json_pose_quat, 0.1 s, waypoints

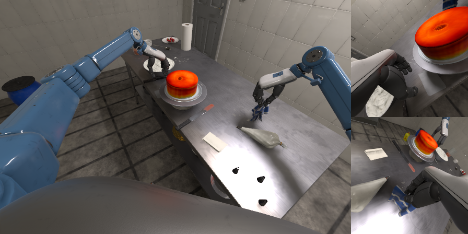R 799 -315 130, -3 -11 -99, 17 98 -11, 0, tips 21 56 177, 31 74 179, 6 73 178, -18 70 172, -39 73 155. L 948 331 132, 0 0 -100, -61 79 0, 60, tips 21 -26 177, 30 -107 178, 6 -107 178, -18 -108 172, -39 -110 155. Camera 137 19 652, 65 16 -75, 23 -97 0
{"right": {"position": [0.799, -0.315, 0.130], "rotation": [0.011, -0.086, -0.995, 0.057], "gripper": 0.000, "thumb": [0.021, 0.056, 0.177], "index": [0.031, 0.074, 0.179], "middle": [0.006, 0.073, 0.178], "ring": [-0.018, 0.070, 0.172], "little": [-0.039, 0.073, 0.155]}, "left": {"position": [0.948, 0.331, 0.132], "rotation": [0.001, 0.321, -0.947, 0.002], "gripper": 0.060, "thumb": [0.021, -0.026, 0.177], "index": [0.030, -0.107, 0.178], "middle": [0.006, -0.107, 0.178], "ring": [-0.018, -0.108, 0.172], "little": [-0.039, -0.110, 0.155]}}

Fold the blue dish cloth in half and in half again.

{"right": {"position": [0.799, -0.323, 0.134], "rotation": [0.013, -0.085, -0.994, 0.065], "thumb": [0.023, 0.076, 0.170], "index": [0.029, 0.061, 0.174], "middle": [0.007, 0.068, 0.175], "ring": [-0.018, 0.071, 0.172], "little": [-0.039, 0.074, 0.155]}, "left": {"position": [0.949, 0.332, 0.133], "middle": [0.006, -0.108, 0.178]}}
